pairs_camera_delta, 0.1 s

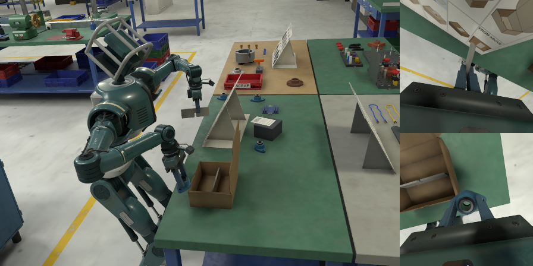R -65 183 1476, 31 87 38, -24 45 -86, 45. L -10 -119 1982, 8 89 46, 7 45 -89, 5. Base. Camera 986, -8 -88 -46

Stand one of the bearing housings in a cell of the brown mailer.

R: position x=-1 y=-2 z=+0 rotation rx=-0.1 ry=+0.0 rz=-0.1 grip=-10 | L: position x=+0 y=+0 z=+1 grip=-5 | base forward=+1 left=-11 turn_left=+0.2
